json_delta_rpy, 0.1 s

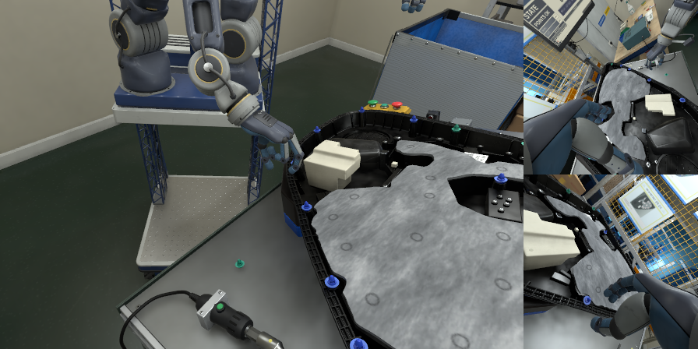R 648 219 1078, 23 23 -95, 41 86 31, 35, tips 13 16 104, 20 63 105, 5 63 105, -8 34 55. L 379 475 1330, 0 0 -100, -100 0 0, 81, tips 13 10 103, 18 -89 104, 3 -89 105, -11 -90 102. Camera 1108 115 1463, -74 11 -66, 7 99 9

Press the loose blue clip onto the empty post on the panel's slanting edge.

{"right": {"position": {"x": -0.3, "y": -0.6, "z": 0.6}, "grip": 0.44}, "left": {"position": {"x": 0.0, "y": -0.1, "z": 0.0}}}
